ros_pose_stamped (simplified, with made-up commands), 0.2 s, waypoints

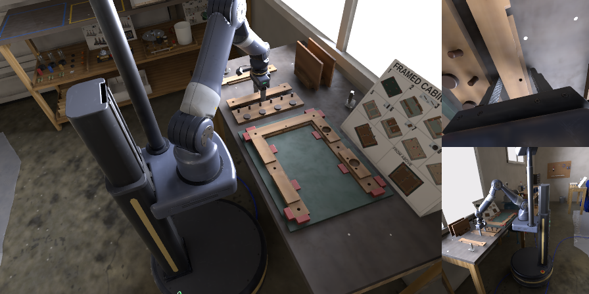R 429 334 12, 0 0 -100, 1 100 0, 64. Base. Camera 5 -637 846, 14 66 -74, 94 -32 -10
pose: {position: {x: 0.4287, y: 0.3337, z: 0.0120}, orientation: {x: 0.003, y: 1.000, z: 0.000, w: 0.000}}
gripper: {position: 0.0637}
base: {forward: 0.0000, left: 0.0000, turn_left: 0.000}

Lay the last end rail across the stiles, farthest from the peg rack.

pose: {position: {x: 0.4288, y: 0.3335, z: 0.0122}, orientation: {x: 0.003, y: 1.000, z: -0.001, w: 0.000}}
gripper: {position: 0.0254}
base: {forward: 0.0000, left: -0.0001, turn_left: 0.000}
